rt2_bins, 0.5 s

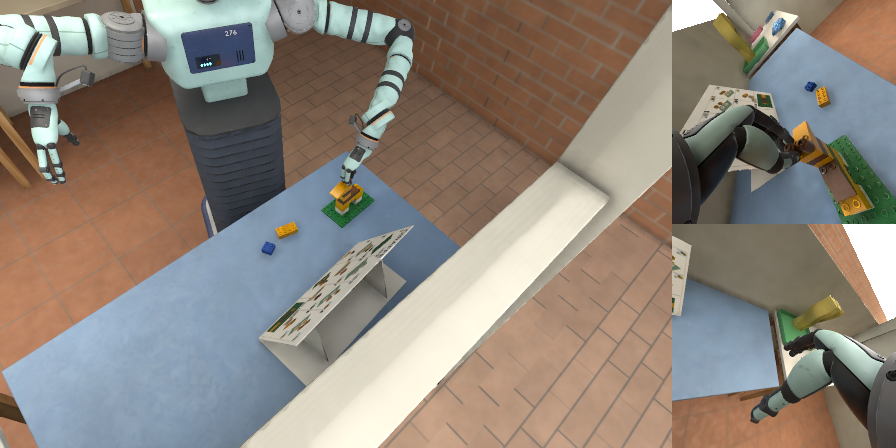R 450 -379 485, 0 0 -100, 94 -34 0, 81, tips 13 -10 103, 18 89 104, 3 89 105. L 442 262 170, 2 -2 -100, -57 82 -3, 9, tips 13 -27 104, 18 -51 105, 3 -48 105. Camera 1169 -124 1156, -50 24 -83, 36 93 6

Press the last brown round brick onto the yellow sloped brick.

0 128 128 128 128 128 128 0 128 128 128 128 128 128 128 128 128 128 128 126 128 128 128 255 128 128 128 128 128 128 128 128 128
